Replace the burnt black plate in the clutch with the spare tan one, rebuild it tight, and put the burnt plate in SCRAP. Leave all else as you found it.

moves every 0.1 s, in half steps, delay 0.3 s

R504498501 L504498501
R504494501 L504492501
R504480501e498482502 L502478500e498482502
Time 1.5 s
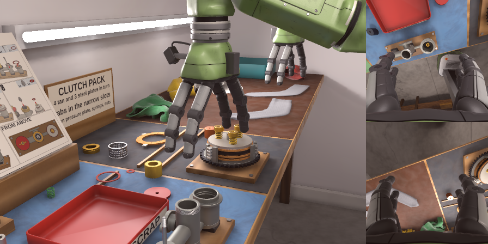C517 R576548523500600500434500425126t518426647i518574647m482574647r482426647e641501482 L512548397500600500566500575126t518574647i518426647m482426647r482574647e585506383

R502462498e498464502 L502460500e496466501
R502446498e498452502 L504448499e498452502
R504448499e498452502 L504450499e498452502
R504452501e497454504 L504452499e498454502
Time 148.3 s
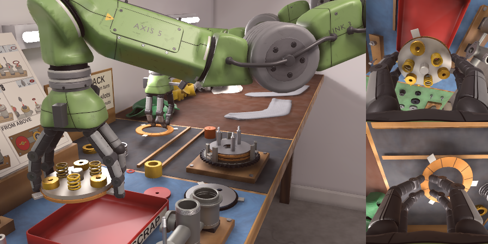C517 R484581532499600500460500408007t519488646i518511647m482513647r482486647e557516507 L461563386500600500598500482102t518555648i518437648m482437647r482568648e537516391

R584458423498522500500 Li502531502m502531502r502462504
R597484413498526498500 Li502531502m502531502r502462504
R600494411498528498500 Li502531502m502531502r502462504
R598500409498528498500 Li502531502m502531502r502462504
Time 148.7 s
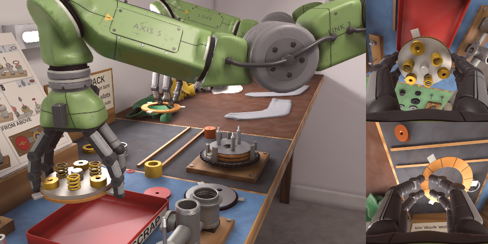C517 R495564521499600501451500413007t519489646i518511647m482513647r482486647e569517500 L460563386500600500598500482102t519555649i518437648m482437647r482568648e537516391

R598502411498528498500e592514465 Li502531502m502531502r502462504e496500501
R593502414498526498500 Li502531502m502531502r502462504
R588502420498524498500 Li502531502m502531502r502462504
R581502427498522498500e573502486 Li502531502m502531502r502462504e498502500
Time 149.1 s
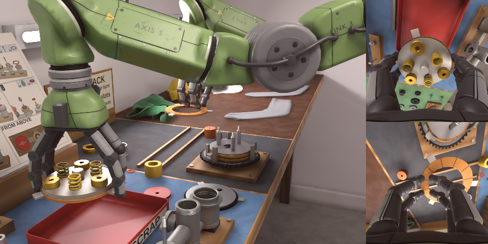C517 R512563505498600501437499423007t519489646i518511647m482513647r482486647e584521493 L461563386500600500598500483102t519555649i518437648m482437647r482568648e537516391

R572502436498520498500e564498493 Li502531502m502531502r502462504
R560502446498516498500e551496497 Li502531502m502531502r502462504e498502500
R551504457498514498500e540494502 Lt499483500i502531502m502531502r502462504e498504500
R535510471498510498500e528498502 Li502531502m502531502r502462504
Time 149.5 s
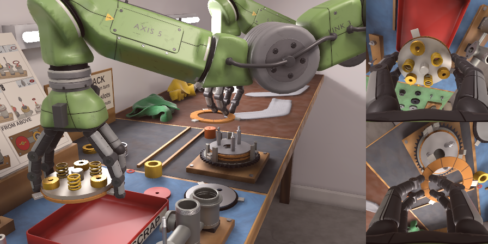C517 R530563489499600501424500435007t519489646i518511647m482513647r482486647e603523489 L461563386500600500598500482102t519555649i518437648m482437647r482568648e536516391

R521516483 Li502531502m502531502r502462504
R511516492498502500500 Li502531502m502531502r502462504
Li502531502m502531502r502462504
Li502531502m502531502r502462504
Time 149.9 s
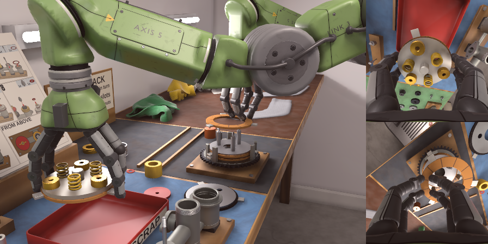C517 R538564481500600500419500441007t519489646i518511647m482513647r482486647e612523489 L461563386500600500598500482102t519555649i518437648m482437647r482568648e536517391

Li502531502m502531502r502462504
Li502531502m502531502r502462504
Li502531502m502531502r502462504
Li502531502m502531502r502462504
Li502531502m502531502r502462504
R502500502 Li502531502m502531502r502462504
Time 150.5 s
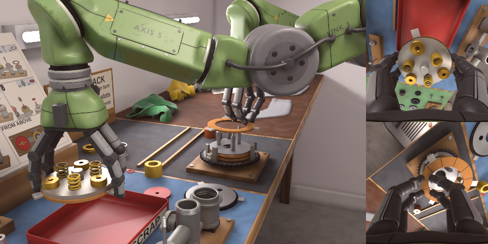C517 R539566480500600500419500442007t519489646i518511647m482513647r482486647e613524489 L461563386500600500598500482102t519555649i518437648m482437647r482568648e536517391

Li502531502m502531502r502462504
Li502531502m502531502r502462504
Li502531502m502531502r502462504
Li502531502m502531502r502462504
Li502531502m502531502r502462504
R502500502 Li502531502m502531502r502462504
Li502531502m502531502r502462504
R502506502 Li502531502m502531502r502462504
R502514502 Li502531502m502530502r502462504
R502524500 Li502531502m502530502r502462504
R502530500 Li502531502m502531502r503462504
R504528501 Li503531502m502531502r503462504
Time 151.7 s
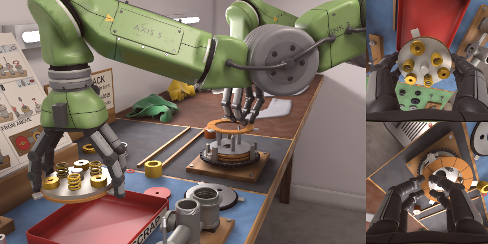C517 R539567481500600500419500442007t519489646i518511647m482513647r482486647e613524489 L461563386500600500598500482102t519555649i518437648m482436647r482568648e536517391

R502522502 Li503531502m502530502r503462504
R504514501 Li503531502m502530502r503462504
Re500506500 Li503531502m502530502r503462504e500490500
R502500500 Li503531502m502530502r503462504
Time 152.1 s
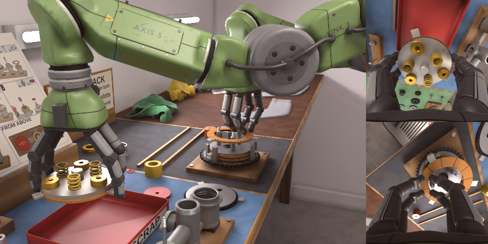C517 R539573481500600500419500442007t519489646i518511647m482513647r482486647e614527489 L461563386500600500598500482102t519555649i518437648m482436647r482568648e536517391

Li503531502m503530502r503462504
Li503531502m503530502r503462504
Li503531502m503530502r503462504
Li503531502m503530502r503462504
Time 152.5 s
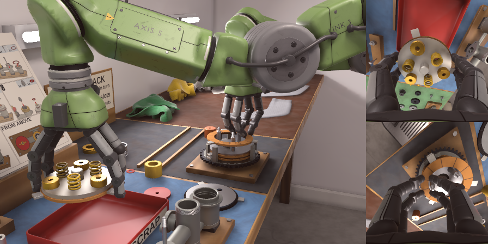C517 R539574481500600500419500442007t519489646i518511647m482513647r482486647e614528489 L461563386500600500598500483102t519555649i518437648m482436647r482568648e536516391

R504498501 Li503531502m503530502r503462504
R506500501 Li503531502m503530502r503462504
R506506501 Li503531502m503530502r503462504
R504516501 Li503531502m503530502r503462504
R502520500 Li503531502m503530502r503462504
R502518502 Li503531502m503530502r503462504
R502514500 Li503531502m503530502r503462504
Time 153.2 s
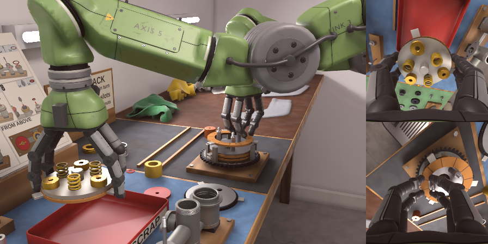C517 R539575481500600500419500442007t519489646i518511647m482513647r482486647e614528489 L461563386500600500598500482102t519555649i518437648m482436647r482568648e536516391

Li503531502m503530502r503462504
R504502501 Li503531502m503530502r503462504
Li503531502m503530502r503462504
Li503531502m503530502r503462504
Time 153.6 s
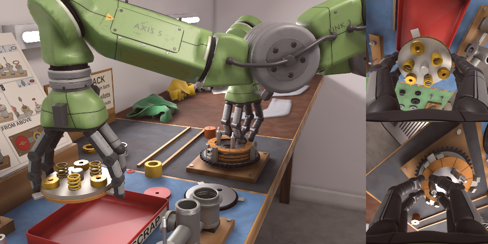C517 R539579481500600500419500442007t519489646i518511647m482512647r482486647e615530489 L461563386500600500598500482102t519555649i518437648m482436647r482568648e536516391

Li503531502m503530502r503462504
Li503531502m503530502r503462504
R502498500 Li503531502m503530502r503462504
Li503531502m503530502r503461504
Li503531502m503530502r503461504
Li503531502m503530502r503461504
R504500503 Li503531502m503530502r503461504
Rt500510495i500483491m500483491r500517492 Li503531502m503530502r503461504
Rt500501498i500495496m500495496r500506496 Li503531502m503530502r503461504
Rt500492500i500507499m500506499r500495499 Li503531502m503530502r503461504
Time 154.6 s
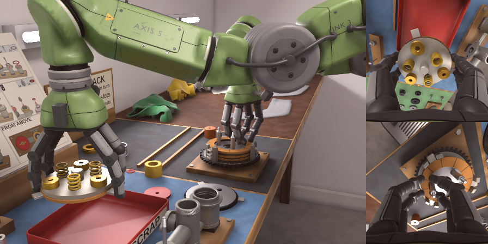C517 R539579480500600500419500442007t519489646i518511647m482512647r482486647e615530489 L461563386500600500598500482102t519555649i518437648m482436647r482568648e536516391

Rt500490501i500511500m500510500r500492500 Li503531502m503530502r503461504
R502498500t500490502i500512501m500511501r500491501 Li503531502m503530502r503461504
Rt500495501i500506501m500506501r500495501 Li503531502m503530502r503461504
Rt500499500i500502500m500502500 Li503531502m503530502r503461504
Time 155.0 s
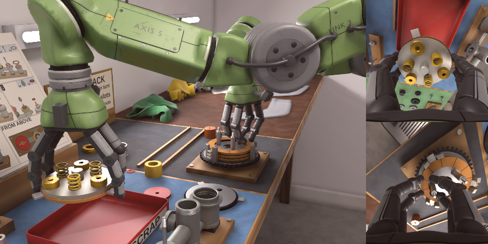C517 R539579481500600500419500442013t519485646i518514646m482514646r482485646e615530489 L461563386500600500598500482102t519555649i518437648m482436647r482568648e536516391

Li503531502m503530502r503461504
R502488500 Li503531502m503530502r503461504
R504474501 Li503531502m503530502r503461504
R504454503 Li503531502m503530502r503461504
R502436500t500499500i500501500r500499500 Li503531502m503530502r503461504
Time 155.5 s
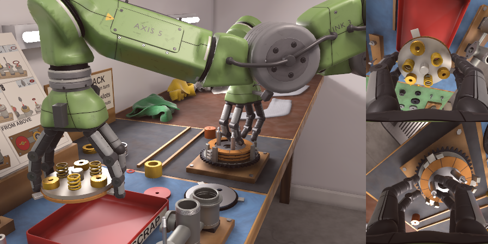C517 R539579481500600500419500442028t519478647i518522647m482522647r482478647e615530489 L461563386500600500598500482102t519555649i518437648m482436647r482568648e536516391

R489436476500498500500t500493500i500506500m500506500r500494500 Li503531502m503530502r503461504
R474450444500496500500t500488500i500512500m500512500r500488500 Li503531502m503530502r503461504
R462472416500492500500t500484500i500516500m500516500r500484500 Li503531502m503530502r503461504
R452488400500490500500t500483500i500518500m500518500r500482500 Li503531502m503530502r503461504
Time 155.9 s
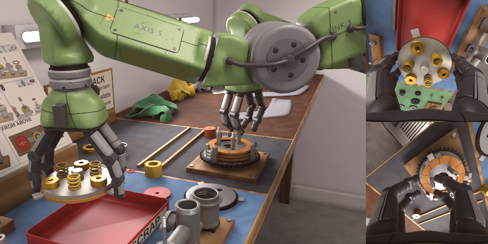C517 R539570481500600500419499442028t519478647i518522646m482522647r482478647e614527489 L461563386500600500598500482102t519555649i518437648m482436647r482568648e536516391

R449496394500488500500t500483500i500518500m500518500r500482500 Li503531502m503530502r503461504
R449498394500488500500t500487500i500514500m500514500r500486500 Li503531502m503530502r503461504
R454498398498490500500 Li503531502m503530502r503461504
R457498403498490502500 Li503531502m503530502r503461504
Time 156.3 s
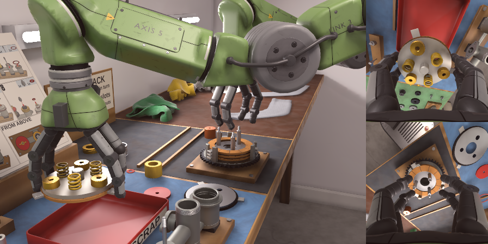C517 R531564465500600500422500438062t519461647i518538647m482538647r482462647e602524486 L461563386500600500598500482102t519555649i518437648m482436647r482568648e536516391

R462506416498492502500 Lt498483500i503531502m503530502r503461504
R467518431498492502500i500501500 Li503531502m503530502r503461504
R477532450e471504476 Li503531502m503530502r503461504
R486542470498496502500 Lt499483500i503531502m503530502r503461504
